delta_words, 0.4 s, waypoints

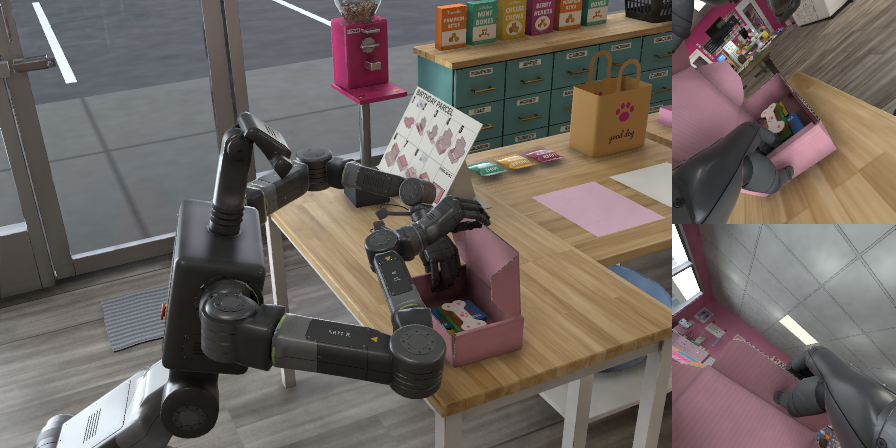R 259 718 1418, 86 40 30, 38 -92 14, 0, tips 15 39 125, 23 51 124, 4 51 126, -12 53 122, -27 57 110. L 180 934 1520, 3 100 -9, -32 10 94, 4, tips 15 -41 124, 21 -60 124, 4 -60 124, -13 -60 121, -28 -60 109. Base. Camera 1738, -2 45 89, 100 5 0

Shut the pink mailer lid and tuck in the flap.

R left 2 down 8 near 1 tipaway 2 cw 1 tipright 5t505534483i497486493m501488494r501495497l502495498 L up 1 near 1 tipaway 0 close 4t503478490i499510496m500506498r500501499l500501500 B500500500
